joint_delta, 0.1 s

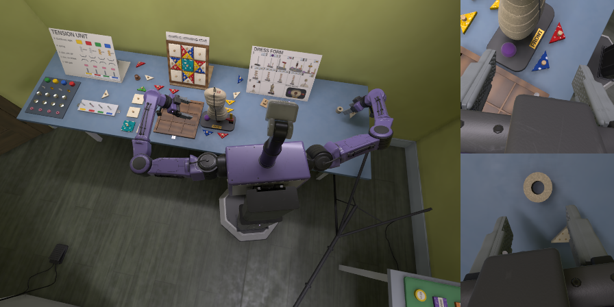R joints 136 79 17 66 -30 -71 -51, 470 -628 78, 26 22 -94, 64 -76 0, 62. L joints 81 91 105 103 -16 -98 -44, 442 350 248, 7 -70 -71, -100 -9 0, 89. Torso joints 746. Base. Camera -251 170 1331, 36 -2 -93, -8 -100 -1

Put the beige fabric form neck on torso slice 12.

R415453526481552543470500 L500499500498500500500500 B500500500
